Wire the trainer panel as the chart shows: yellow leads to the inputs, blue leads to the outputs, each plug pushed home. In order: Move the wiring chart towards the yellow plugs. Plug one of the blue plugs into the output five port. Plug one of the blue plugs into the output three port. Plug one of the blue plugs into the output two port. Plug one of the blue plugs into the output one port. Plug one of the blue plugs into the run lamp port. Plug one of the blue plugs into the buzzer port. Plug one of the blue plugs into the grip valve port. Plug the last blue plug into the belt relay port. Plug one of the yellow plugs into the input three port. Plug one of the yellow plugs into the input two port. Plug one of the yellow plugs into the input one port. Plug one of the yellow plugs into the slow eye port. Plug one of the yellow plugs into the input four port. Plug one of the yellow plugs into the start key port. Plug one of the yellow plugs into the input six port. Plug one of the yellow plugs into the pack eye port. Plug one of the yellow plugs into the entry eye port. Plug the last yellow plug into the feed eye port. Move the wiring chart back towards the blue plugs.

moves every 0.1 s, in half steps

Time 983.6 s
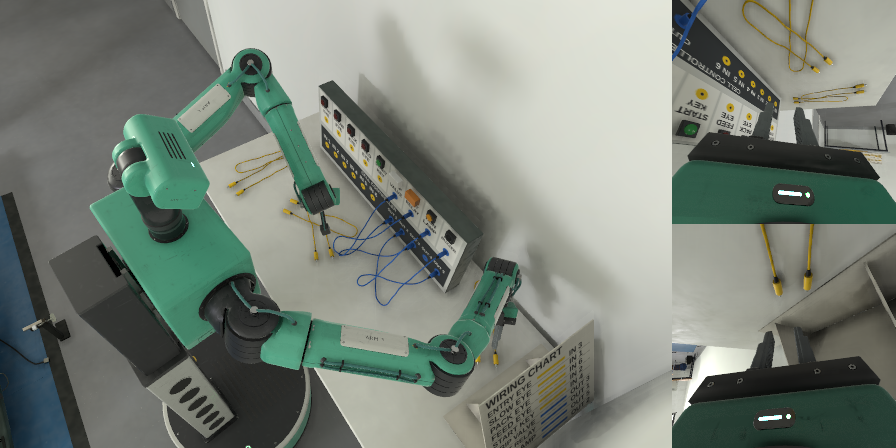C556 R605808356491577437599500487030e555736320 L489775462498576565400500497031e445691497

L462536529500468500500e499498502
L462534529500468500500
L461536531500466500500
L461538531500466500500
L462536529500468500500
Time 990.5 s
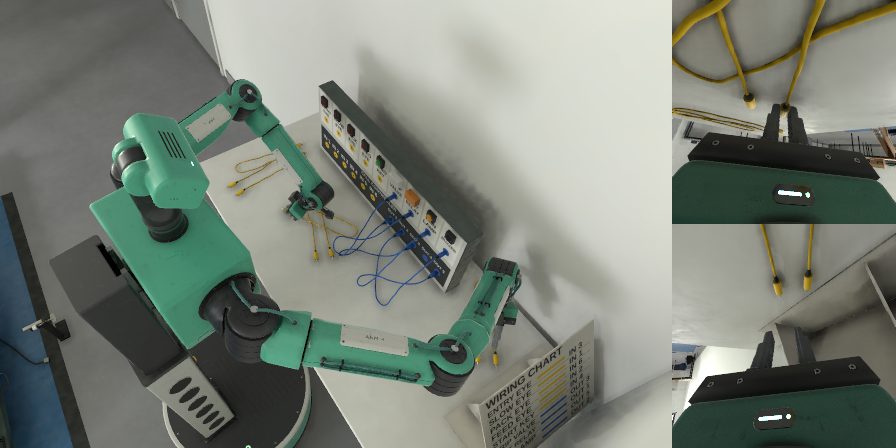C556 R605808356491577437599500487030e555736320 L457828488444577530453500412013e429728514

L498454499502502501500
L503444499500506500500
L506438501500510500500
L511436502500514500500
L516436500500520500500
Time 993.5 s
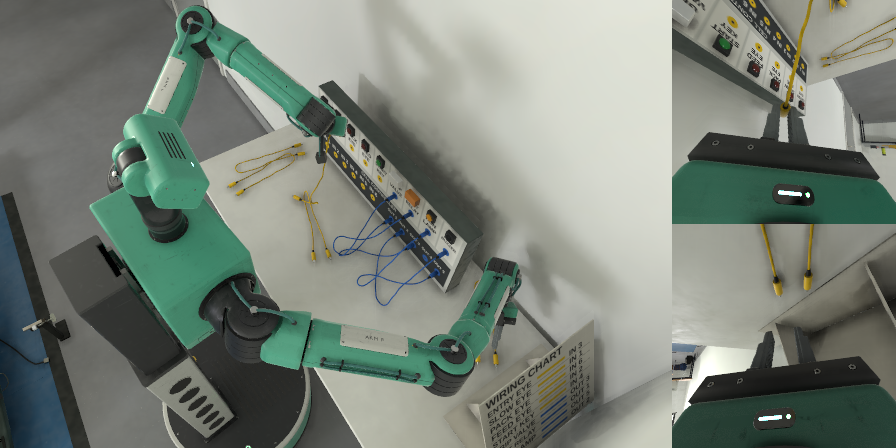C556 R604808356491577437599500487030e555736320 L499728486517577562404500526013e415667505

L529426498500522500500e489476491
L527426497501522498500
L525426496501524498500
L525426496500524500500
L525426496500522500500
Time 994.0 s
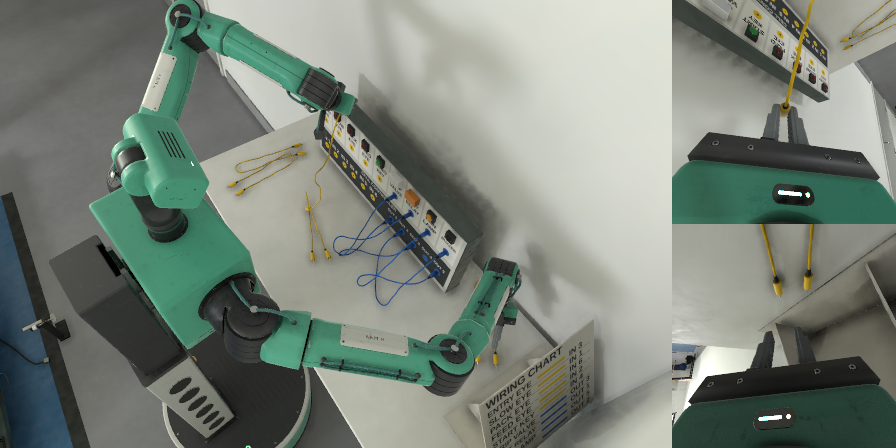C556 R604808356491577437599500487030e555736320 L507709485530577557411500546013e411662503

L525426496501522498500
L524430495501520498500
L521438496500518500500
L515452497500516500500
L512462500500512500500
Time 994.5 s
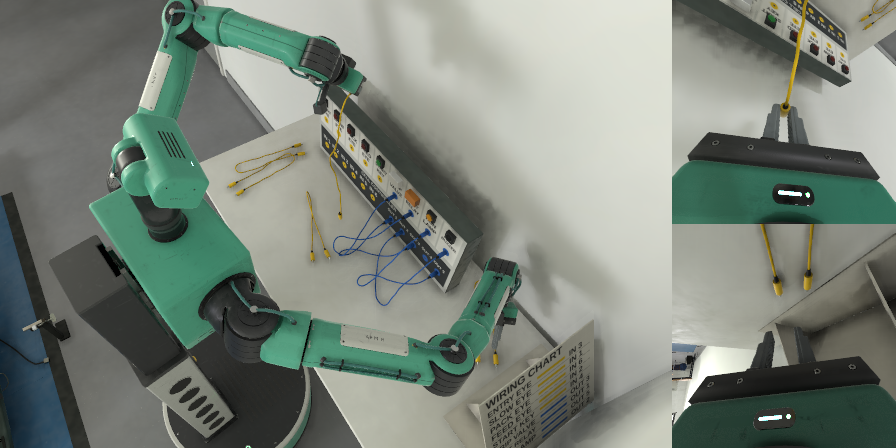C556 R605808356491577437599500487030e555736320 L514692484539577551421500561013e411659501

L507474500501508498500
L503484499
L498492499500502500500
hold
hold
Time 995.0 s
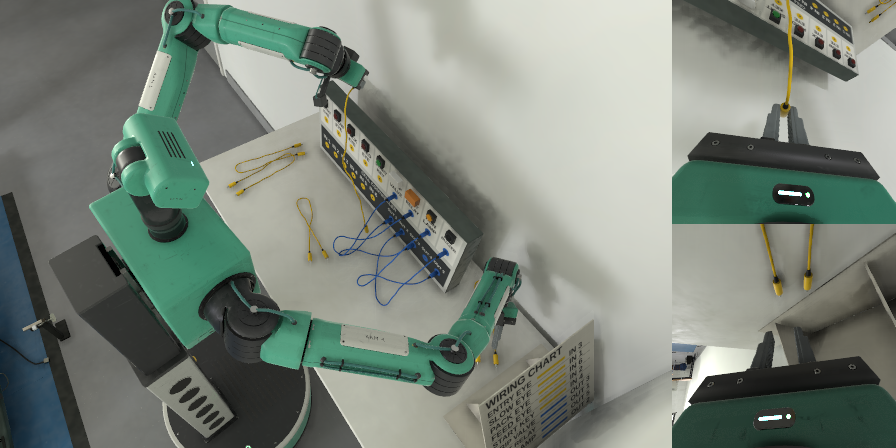C556 R605808356491577437599500487030e555736320 L515688484541577549423500564013e411659501

hold
hold
hold
hold
hold
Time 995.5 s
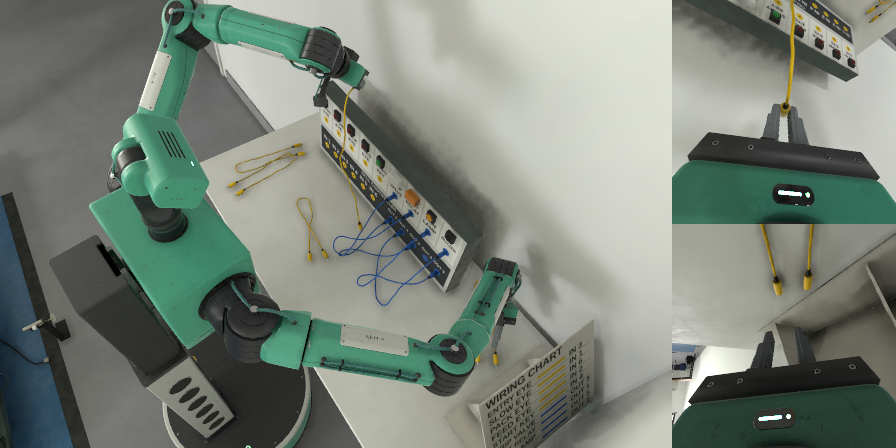C556 R605808356491577437599500487030e555736320 L515688484541577549423500564013e411659501

hold
hold
hold
hold
hold
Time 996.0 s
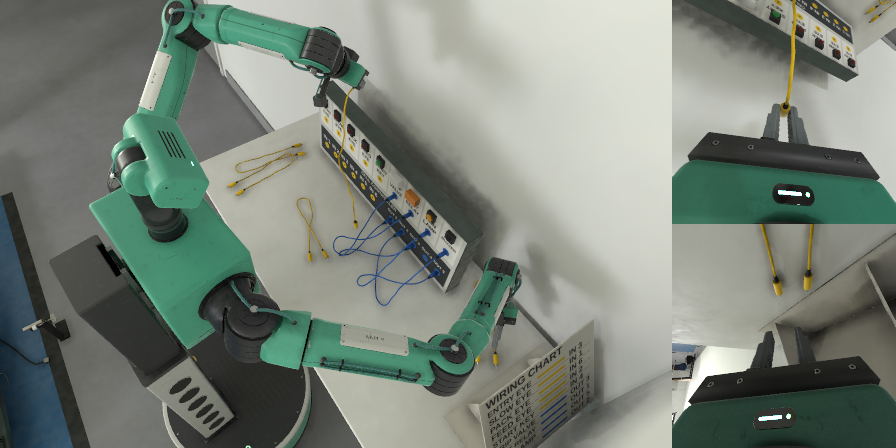C556 R605808356491577437599500487030e555736320 L515688484541577549423500564013e411659501

hold
hold
hold
hold
hold
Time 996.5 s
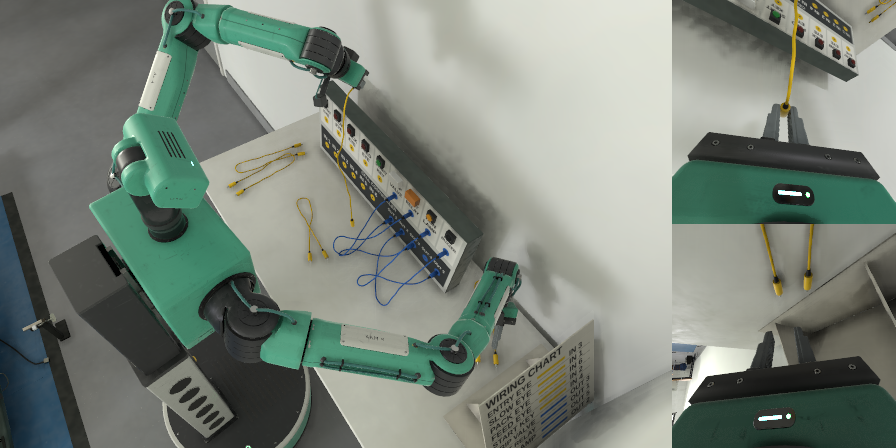C556 R605808356491577437599500487030e555736320 L515688484541577549423500564013e411659501

hold
hold
hold
hold
hold
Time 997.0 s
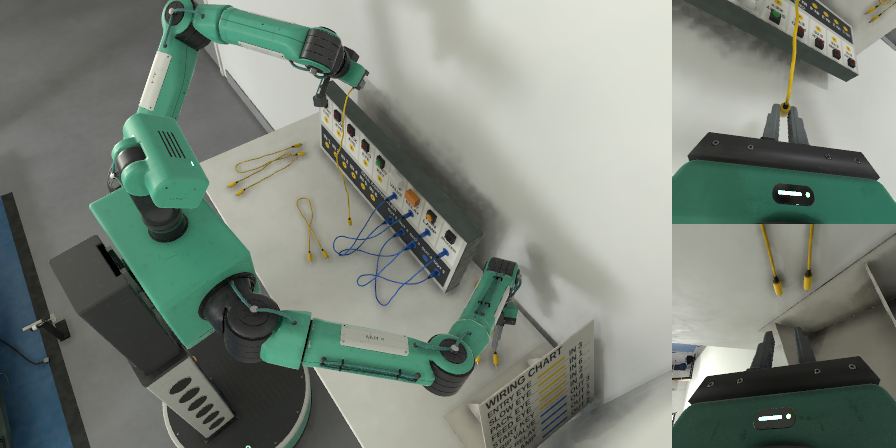C556 R605808356491577437599500487030e555736320 L515688484541577549423500564013e411659501

hold
hold
hold
hold
hold
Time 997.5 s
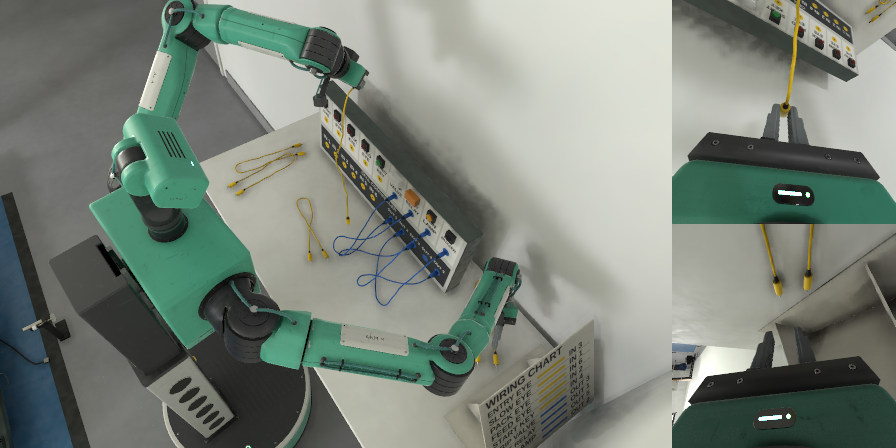C556 R605808356491577437599500487030e555736320 L515688484541577549423500564013e411659501

hold
hold
hold
hold
hold
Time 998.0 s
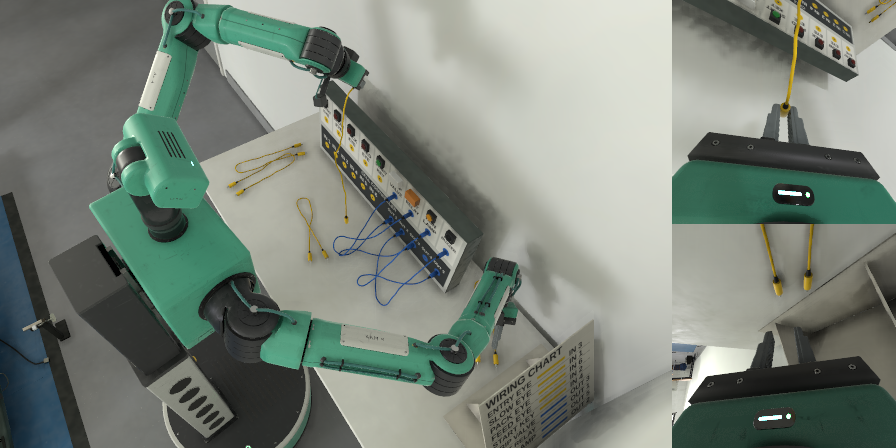C556 R605808356491577437599500487030e555736320 L515688484541577549423500564013e411659501

hold
hold
hold
hold
hold
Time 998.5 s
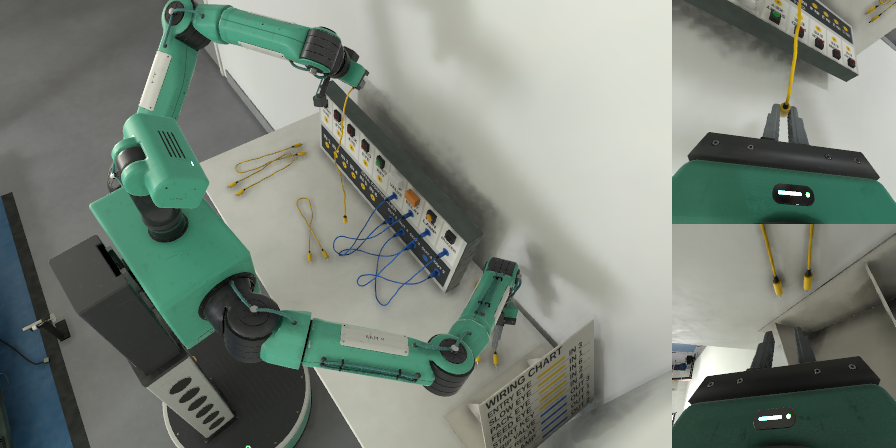C556 R605808356491577437599500487030e555736320 L515688484541577549423500564013e411659501

hold
hold
hold
hold
hold
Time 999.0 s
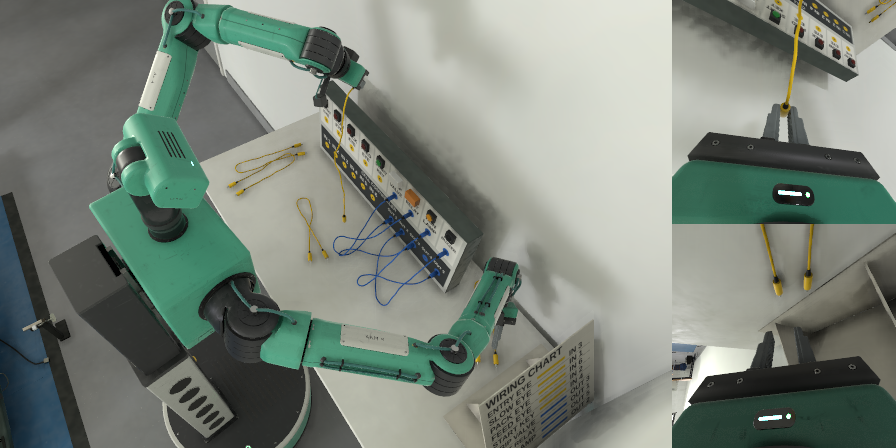C556 R605808356491577437599500487030e555736320 L515688484541577549423500564013e411659501

hold
hold
hold
hold
hold
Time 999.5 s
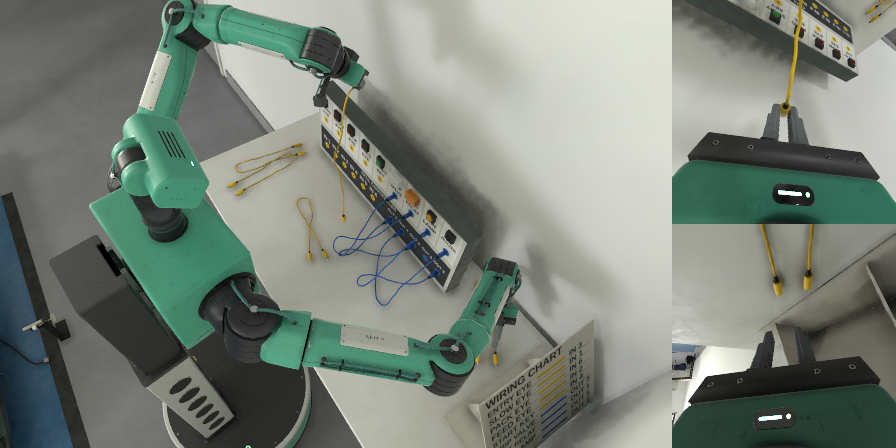C556 R605808356491577437599500487030e555736320 L515688484541577549423500564013e411659501

hold
hold
hold
hold
hold
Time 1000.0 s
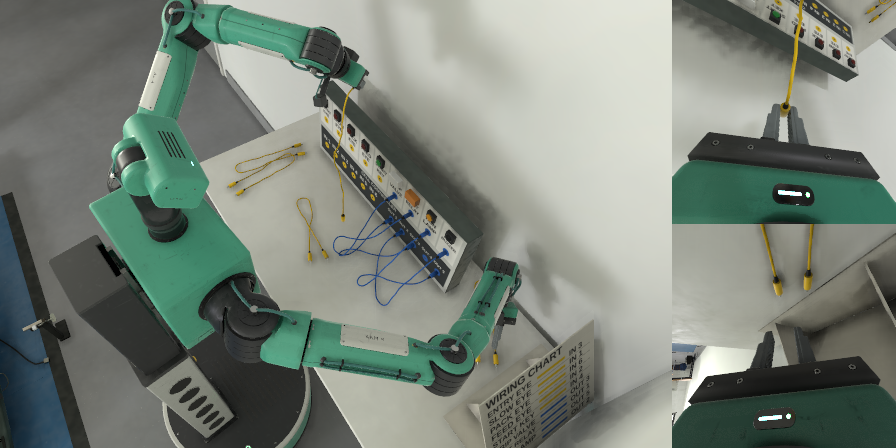C556 R605808356491577437599500487030e555736320 L515688484541577549423500564013e411659501

hold
L493498500
L489500498
L483500497500502500500
L475498495e484498504
L469498494498502499500
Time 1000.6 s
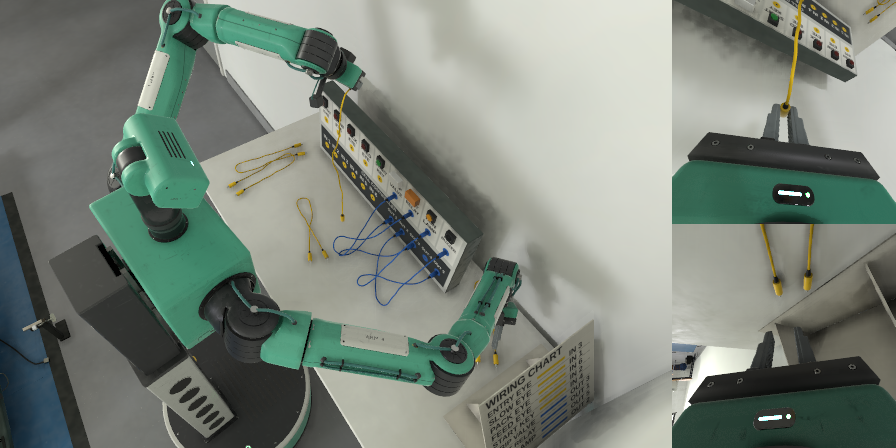C556 R605808356491577437599500487030e555736320 L513689483542577549424500565013e409658502

L461498491498504499500
L455500490500504500500
L447500488500506500500
L439502486500506500500
L433502484500506500500
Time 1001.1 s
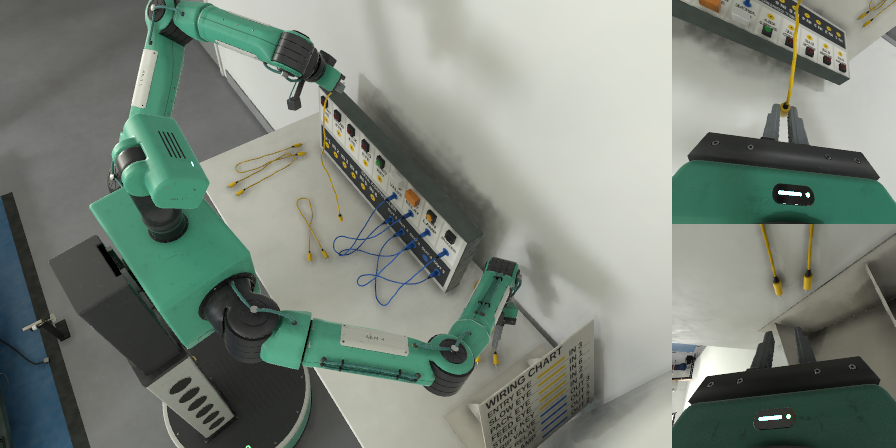C556 R605808356491577437599500487030e555736320 L501689480544576547427501568013e399659505

L427502483499506502500e448502514
L423502481499508502500
L421504480500508500500
L425506482500506500500
L428512484499506502500
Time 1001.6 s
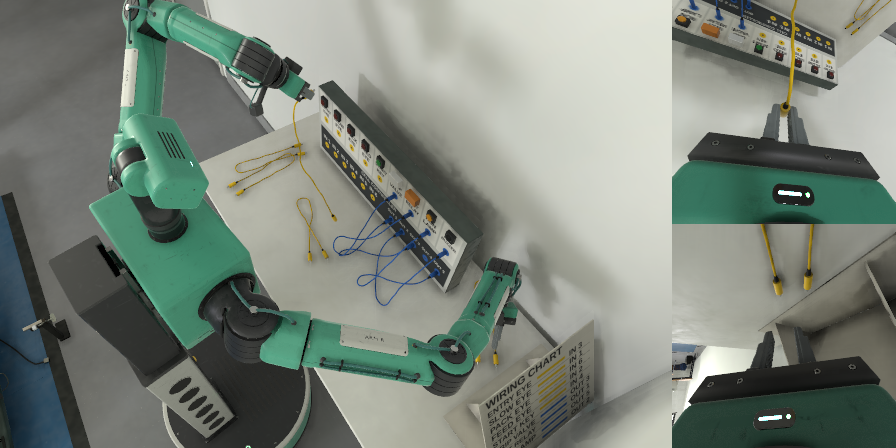C556 R604808356491577437599500487030e555736320 L482690475547576544431500573013e384660509

L435518485499506502500
L441524487499506502500e458516513
L446528490
L452534495500504500500
L458540501
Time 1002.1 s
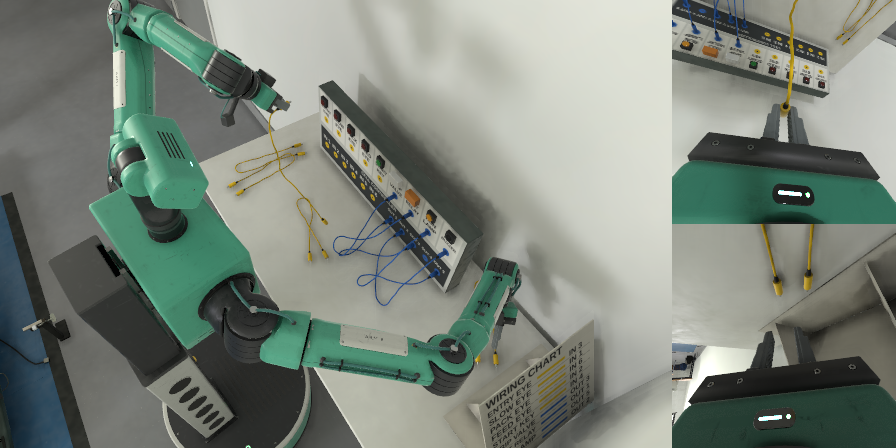C556 R604808356491577437599500487030e555736320 L467697472549576542435500576013e373665512

L464548510
L472552516499502502500
L479554525e473538519
L482556531
L483556537
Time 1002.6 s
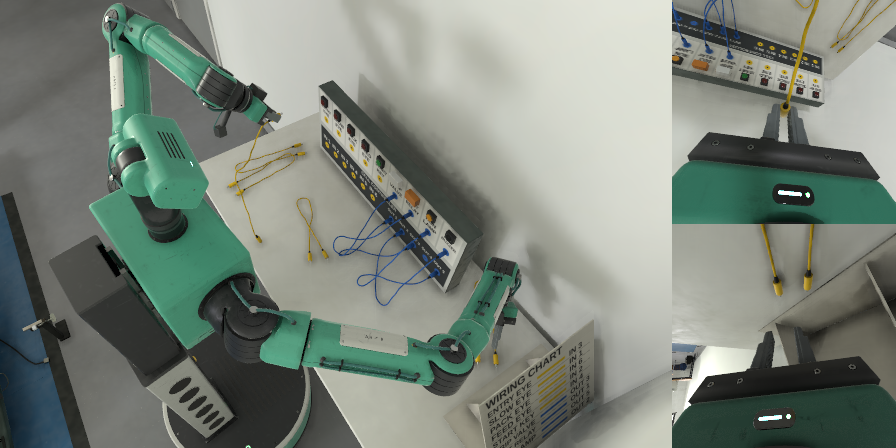C556 R604808356491577437599500487030e556736320 L461711477549577541436500577013e365674517

L483556541
L484554548
L483552553e455554513
L484550556
L484550556
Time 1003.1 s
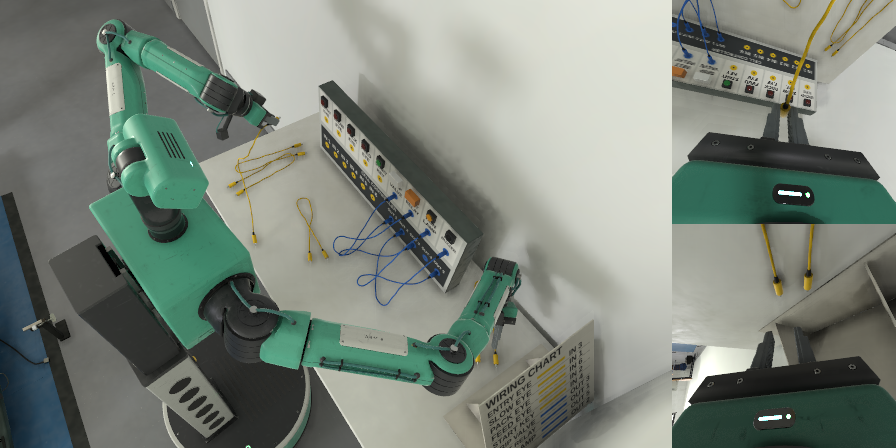C556 R604808356491577437599500487030e555736320 L457726490549577541436500577013e354688521

L490552554
L493552552
L498554547501502498500
L502554545e477534500
L507556543500502500500
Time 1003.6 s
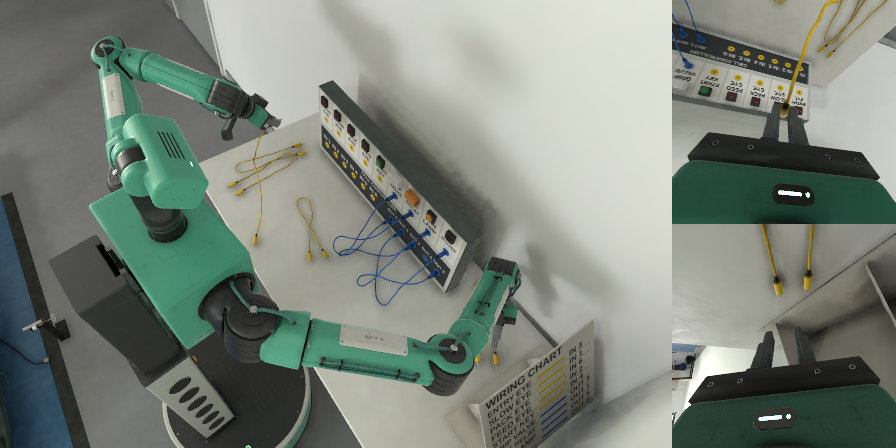C556 R604808356491577437599500487030e555736320 L457741504550577540437500578013e345701522

L512556539500502500500
L516558537500504500500
L519560534500504500500
L524562530500504500500
L529560526501506498500e525512510
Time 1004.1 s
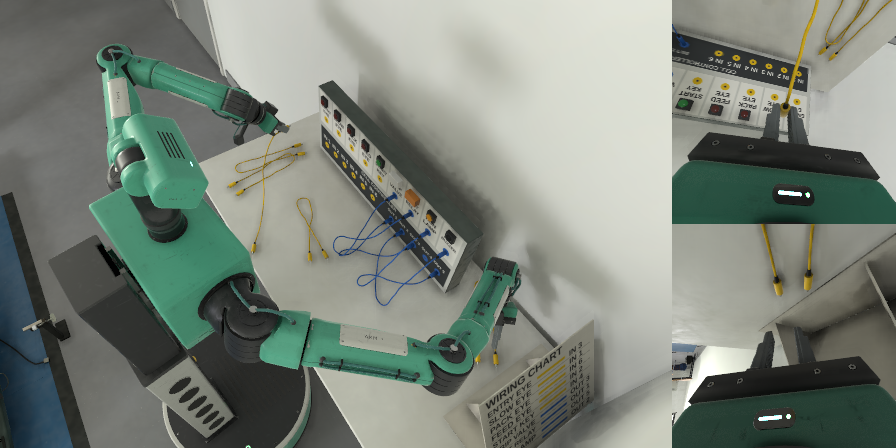C556 R604808356491577437599500487030e556736320 L462757514551577539439500580013e346707524

L530562524
L530562520500504500500
L532564516500504500500
L533564515501504498500
L533564510501504498500
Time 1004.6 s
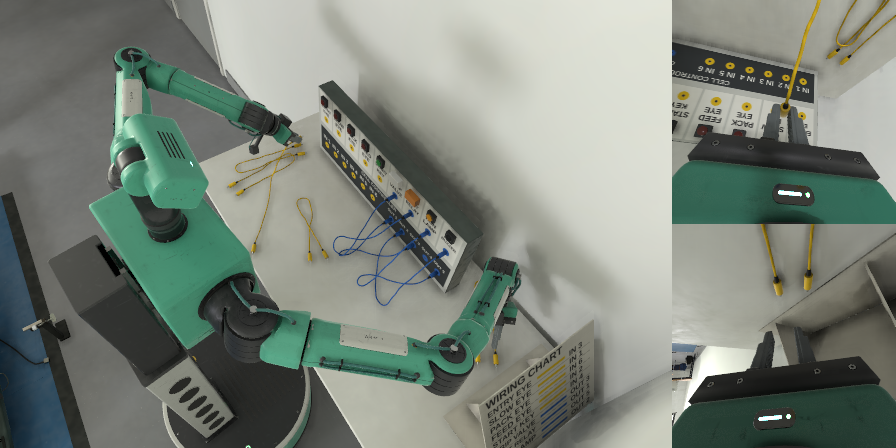C556 R604808356491577437599500487030e555736320 L471775520553577537443500582013e355711527

L534564508500504500500e551514511
L534564506500504500500
L535564504
L534566501498502499500
L536564502498502499500
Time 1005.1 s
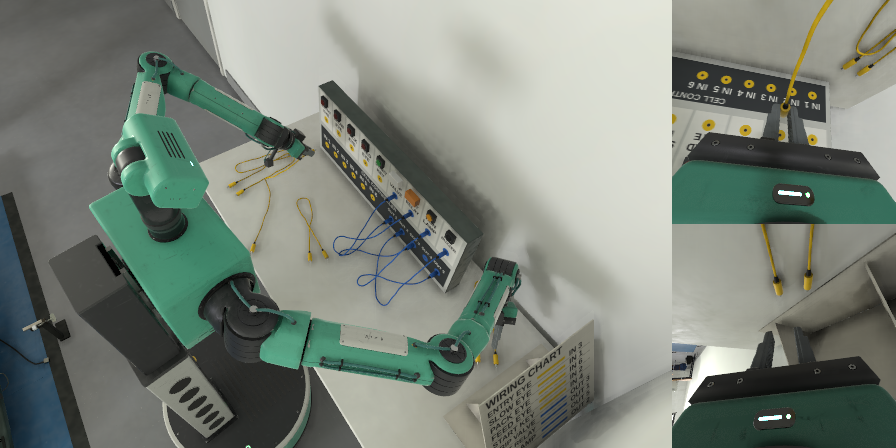C556 R604808356491577437599500487030e555736320 L481792521554577535445500583013e368717529

L536564502500502500500
L536562502e556526502
L535556504501502498500
L535550504
L530542504
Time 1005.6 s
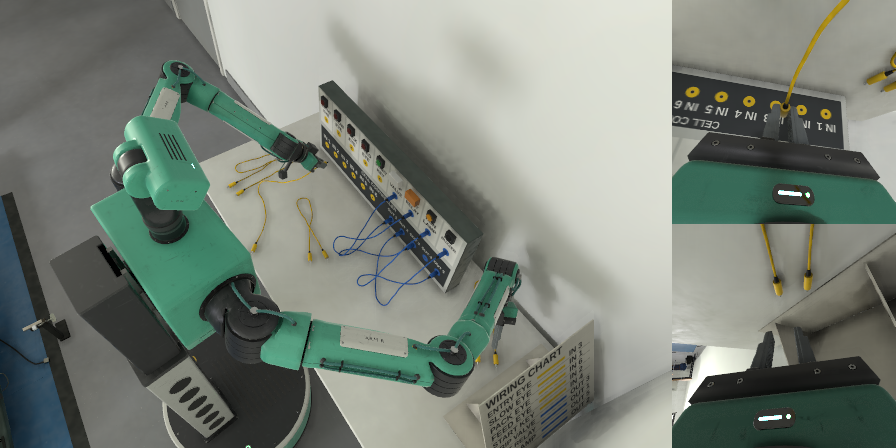C556 R605808356491577437599500487030e556737320 L491809523554577534446500584013e381725529

L528538504500500500500
L523530504
L521524503
L517518503
L513512505
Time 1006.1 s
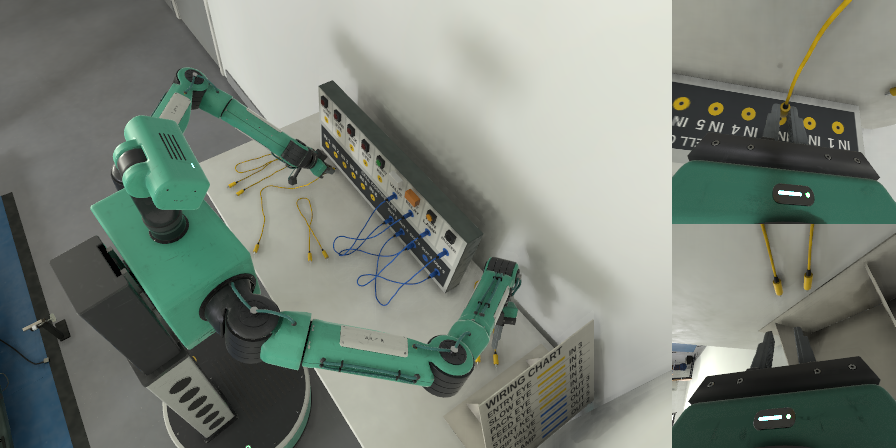C556 R604808356491577437599500487030e556737320 L498817524554577534446500584013e389730528

L507506504
L505500503
hold
hold
hold
L499498502
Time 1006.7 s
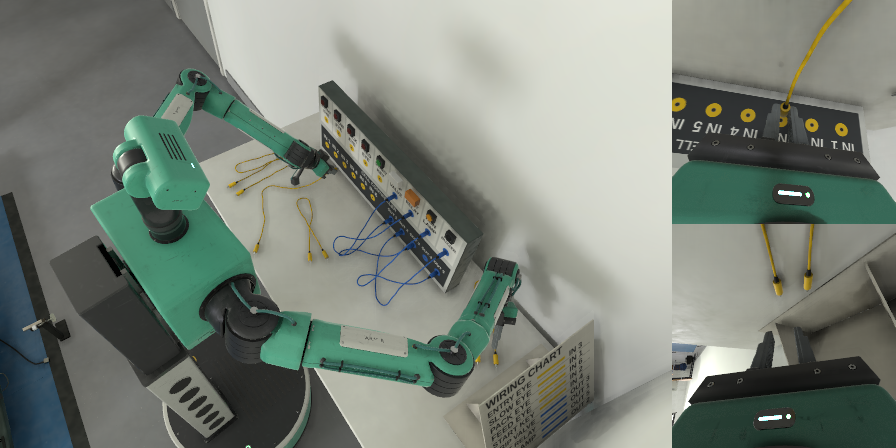C556 R604808356491577437599500487030e556737320 L499818525554577534446500584013e390731528

L502496504
L507496504
L507496504
L506496506
L504496505
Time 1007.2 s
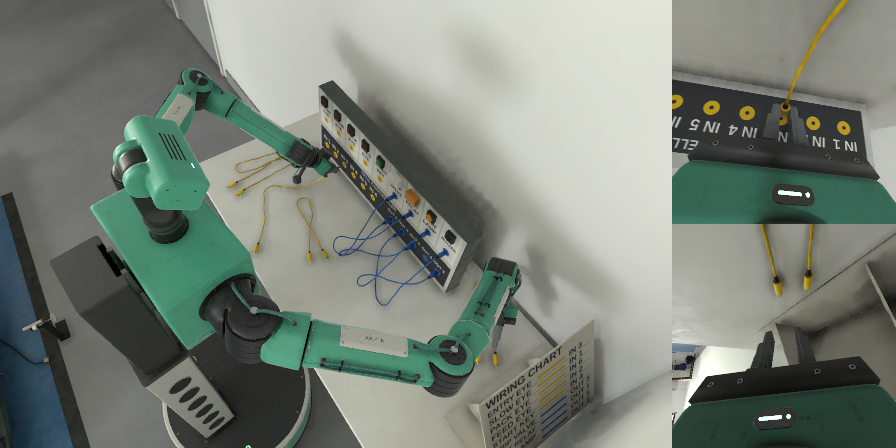C556 R604808356491577437599500487030e556737320 L501817526554577534446500584013e392730528

L505498503
L507500504
L507500504
L507498504
L504498505
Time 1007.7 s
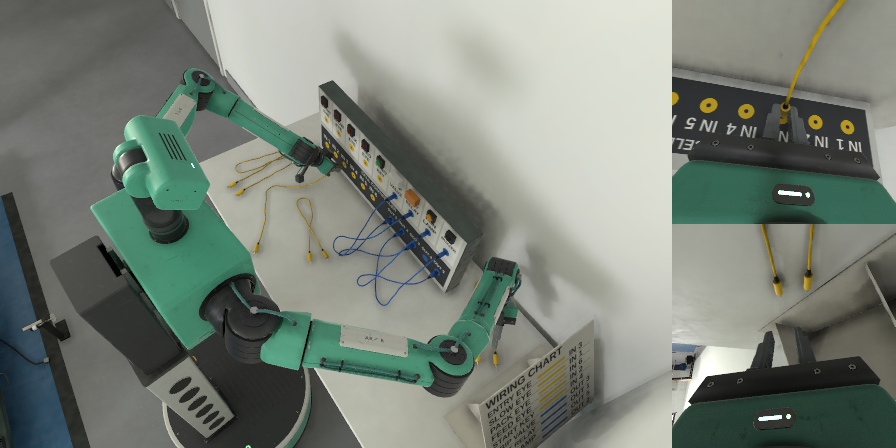C556 R604808356491577437599500487030e556737320 L503818527554577534446500584013e394730528

L502498504
L502498504
hold
L502498501
L502498501
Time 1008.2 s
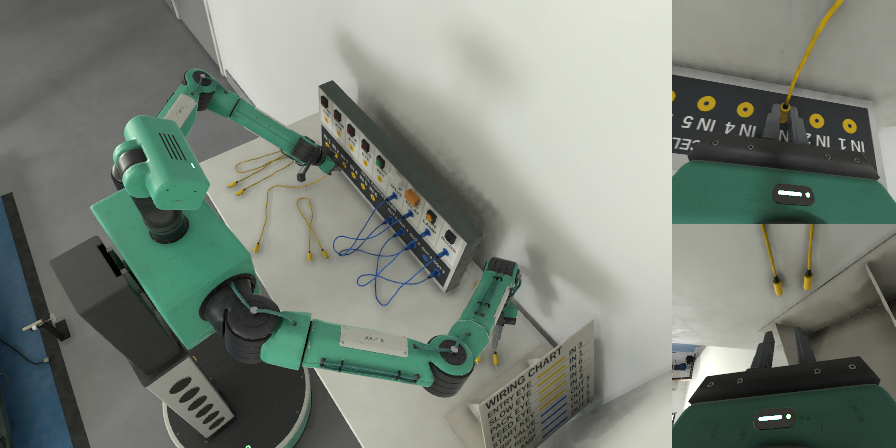C556 R604808356491577437599500487030e556737320 L504817528554577534446500584013e395730528

L503498502
hold
L503498502
L505498503
L505498503
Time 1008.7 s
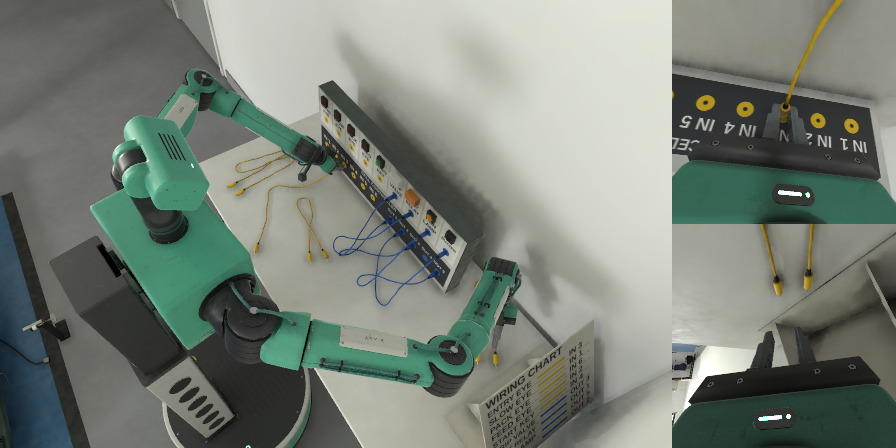C556 R604808356491577437599500487030e556737320 L505818529554577534446500584013e396730527

L505498503
L507498504
hold
L509498505
L510498506
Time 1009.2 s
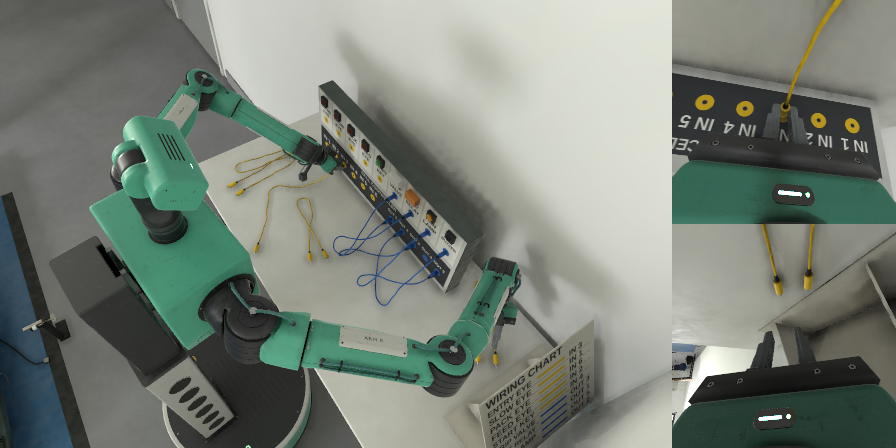C556 R604808356491577437599500487030e556737320 L506818529554577534446500584013e396730527

L510498506
L510498506
L509498505
L509498505
L510498506
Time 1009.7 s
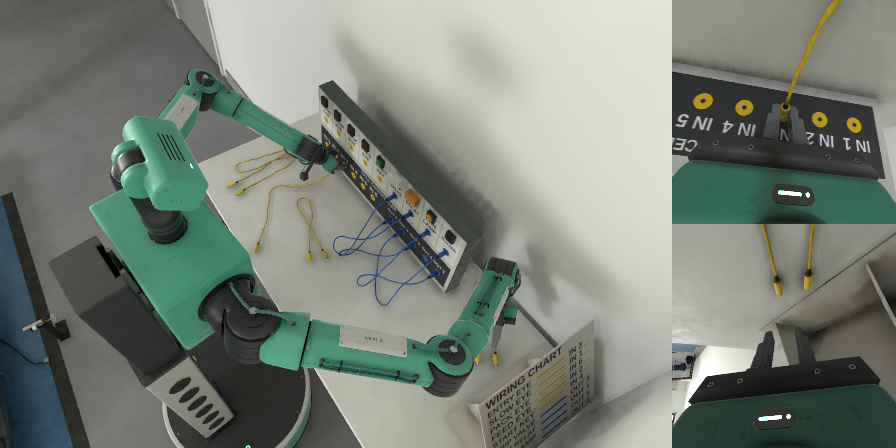C556 R604808356491577437599500487030e556737320 L507818529554577534446500584013e397730527

L512498507
L513498510
L500500500500500500500
L500498500501500498500
hold
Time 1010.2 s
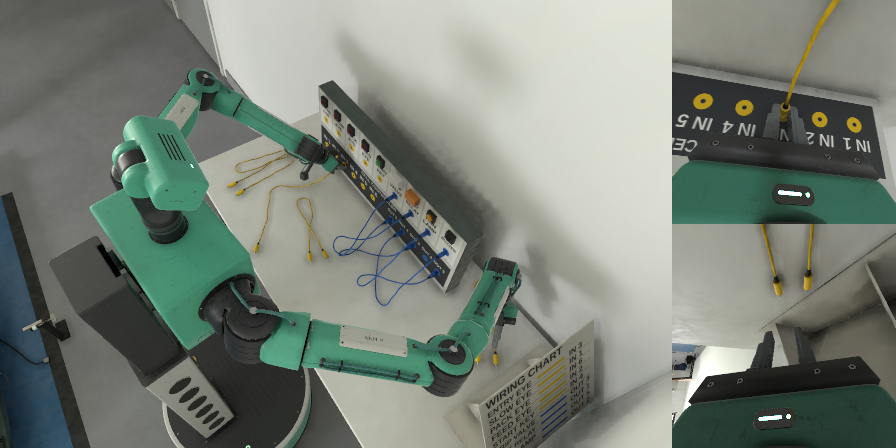C556 R605808356491577437599500487030e556737320 L507818529553577534446500584013e397730527

hold
hold
hold
L498498499502500497500
L497498498
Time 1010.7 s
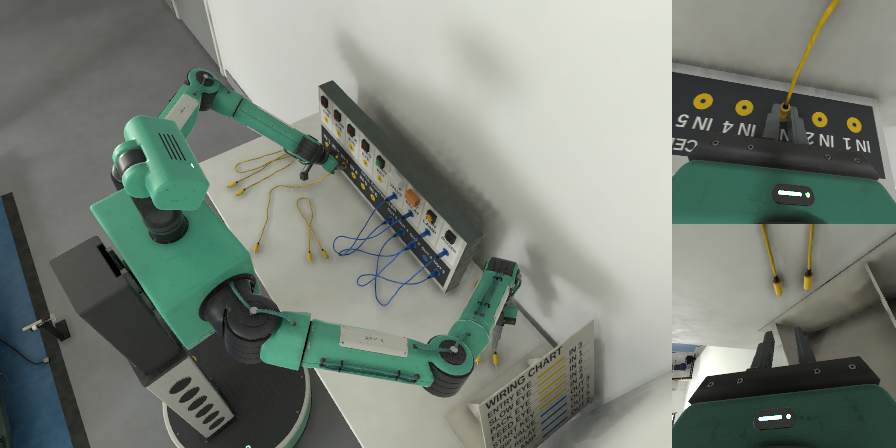C556 R604808356491577437599500487030e556737320 L507818529554577534446500584013e397730527

hold
hold
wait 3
L498498496500500500514
hold
hold
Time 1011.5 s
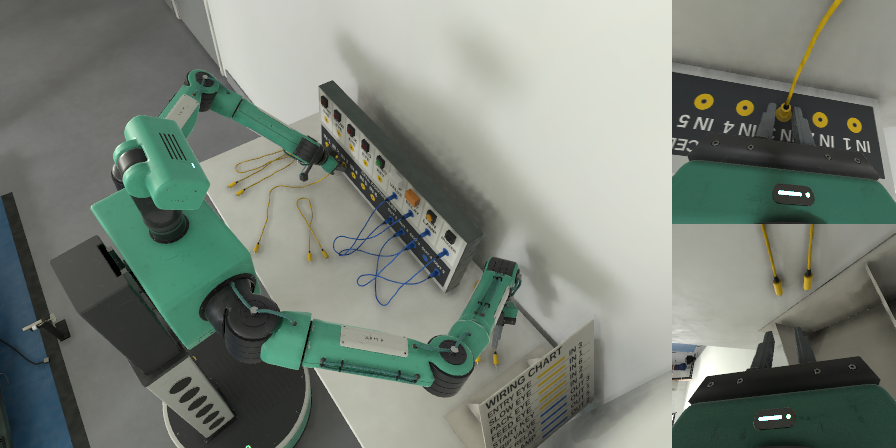C556 R604808356491577437599500487030e556737320 L506818529554576534446500584027e396731527

hold
L497498501
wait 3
L494492499
L487484495
L476470486
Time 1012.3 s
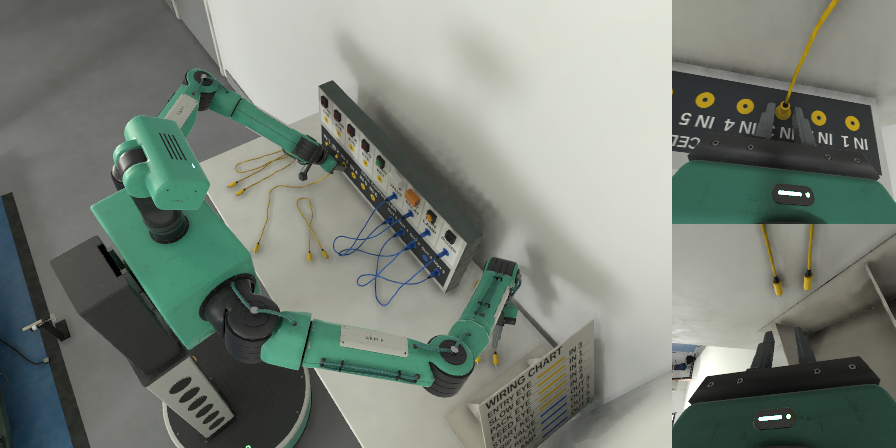C556 R604808356491577437599500487030e556737320 L505816529554576535446500584027e395730527

L465456477
L451446472
L441446466
L439452465500496500500
L444460470500492500500
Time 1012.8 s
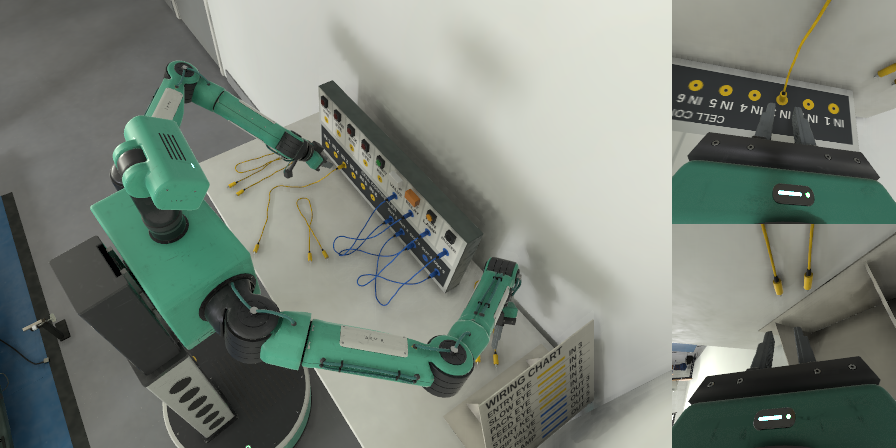C556 R604808356491577437599500487030e556737320 L494805522555576535446500584027e382724529

L451468481500484500500
L455476490500476500500e486490501
L460484498500472500500
L462486501500470500505
L464486502500468500500
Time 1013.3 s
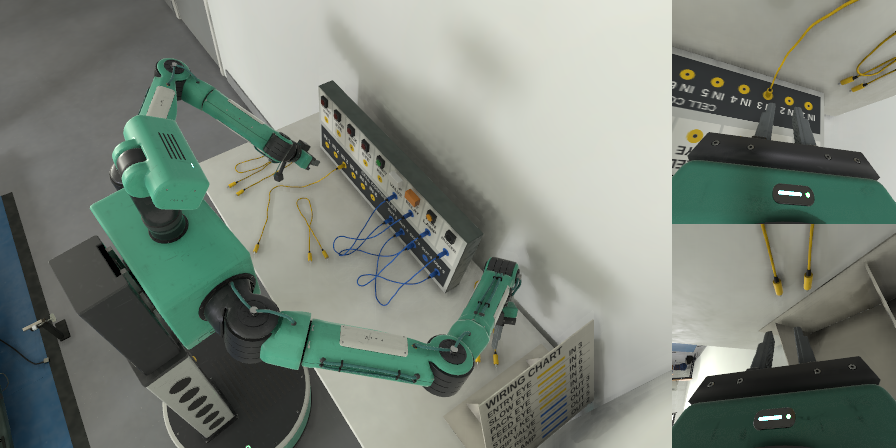C556 R604808356491577437599500487030e556737320 L482798519546576546429500571031e377722529

L464486502499466502497
L463488500499466502500
L465486501500466500500
L463486500500468500500
L462486501500468500500
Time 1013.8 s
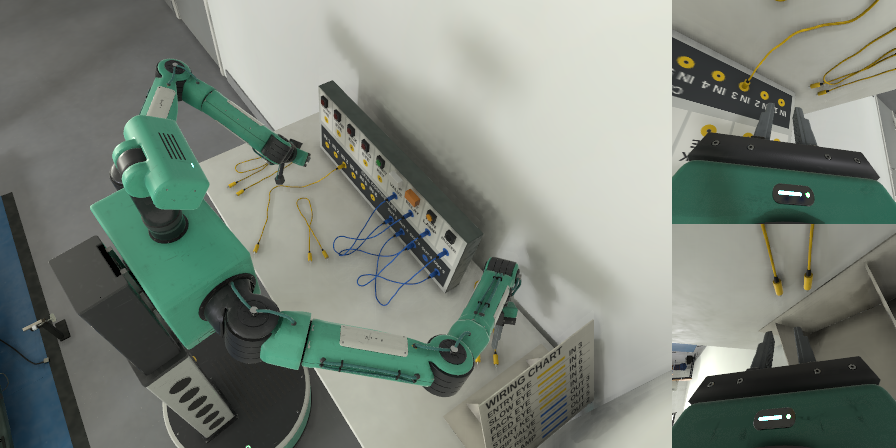C556 R604808356491577437599500487030e556737320 L472794519530577557411501546028e378723529

L462488501500468500500
L463488500502466501505
L463486500502466501500
L463486500500468500497
L462486501500468500500e510496499
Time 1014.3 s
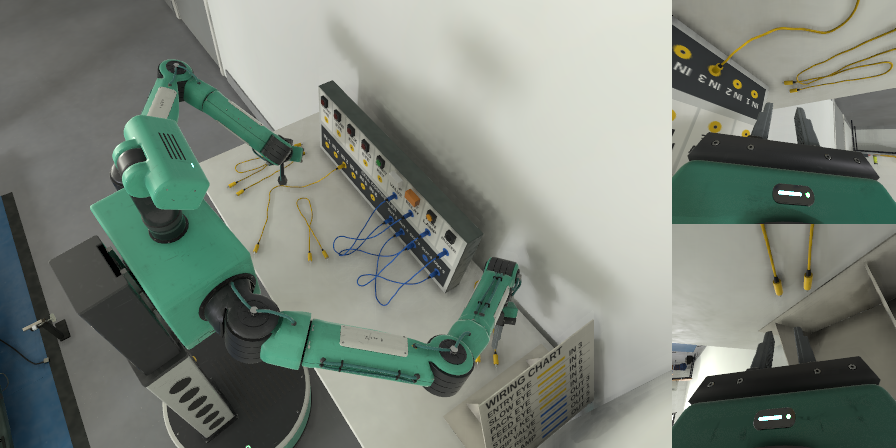C556 R605808356491577437599500487030e556736320 L463791519512577563402500518030e379723529

L461486500500466500500
L463488500500466500500
L464492498499468502500
L464496498499468502500
L466498499500466500500
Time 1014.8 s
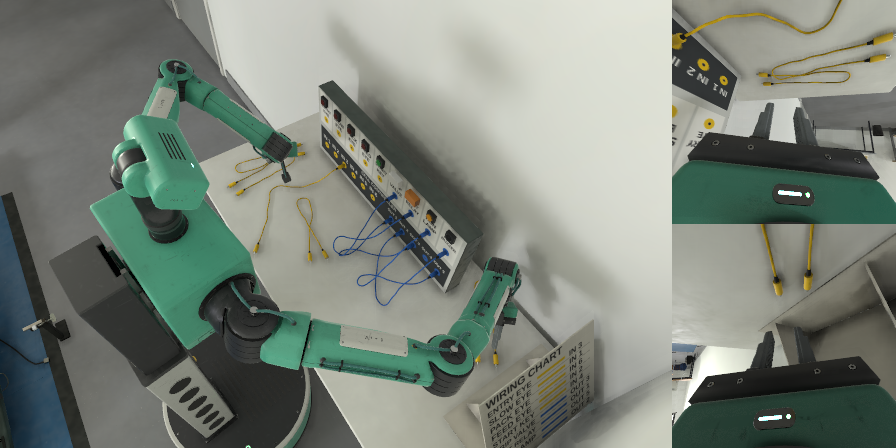C556 R604808356491577437599500487030e556736320 L454789519492577563401500488030e380723529

L466500499500466500500
L465502496502468501500e512494500
L465504496502468501500e513480501
L468504495500468500500e513478501
Re502502508 L468504495500468500500e510478499
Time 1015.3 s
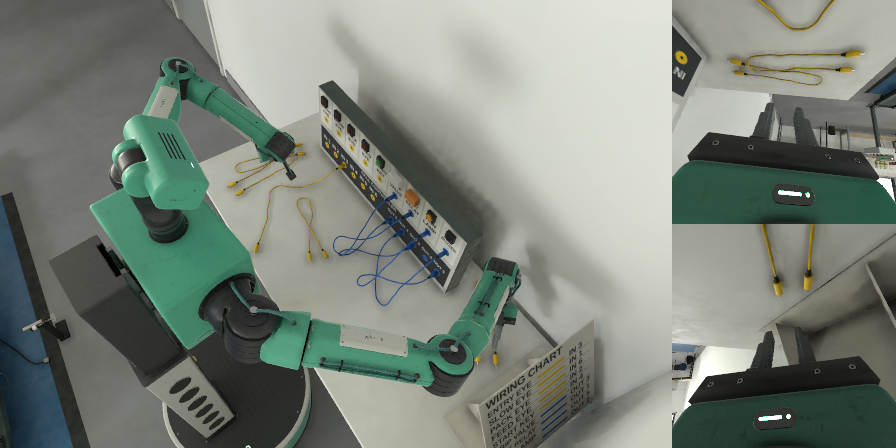C556 R604808356491577437599500487030e555736320 L445790518473576559409500459030e382721529

L465502496500466500500e510474499
L465502496500466500500e508476498
L468502495500468500500e505480499
L468504495500468500500e505482499
L470502496500468500500
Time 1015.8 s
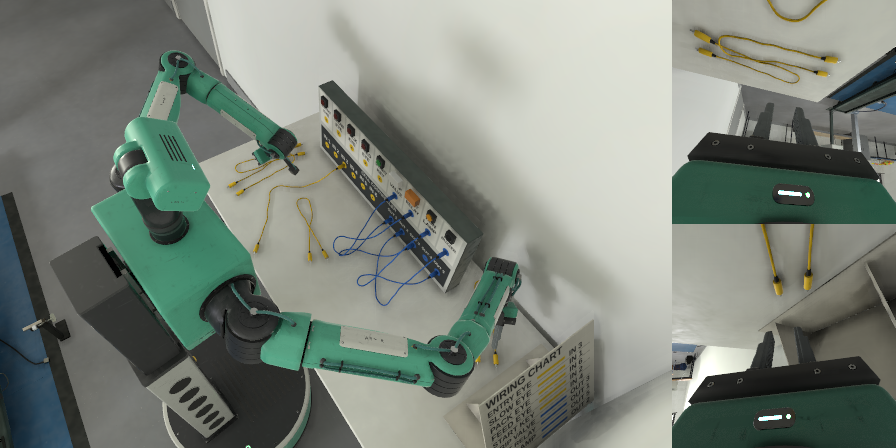C556 R605808356491577437599500487030e556736320 L437791518457576548425500433030e382715529

L469504494498466499500e498488499
L466504494498466499500e499484497
L468502495500468500500
L467502493500468500500
L467504493500468500500
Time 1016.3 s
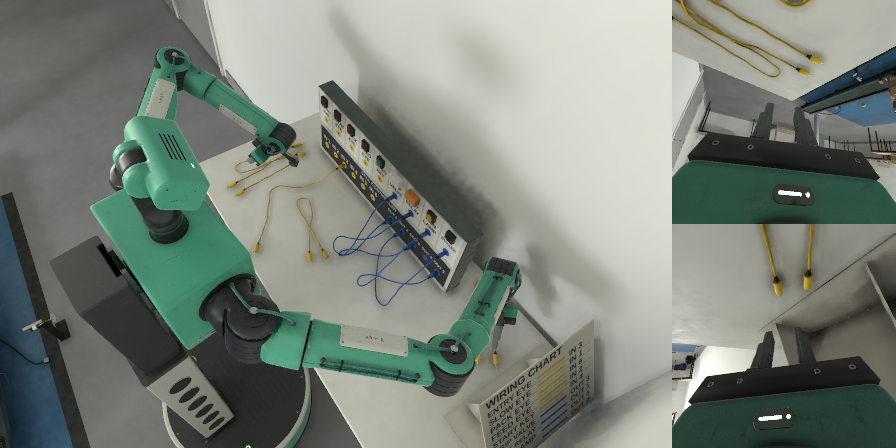C556 R604808356491577437599500487030e556736320 L429792516445577533449500414030e379713529

L469504494500468500500
L471506495500468500500
L473506494500466500500
L476508493500466500500
L479512492500468500500
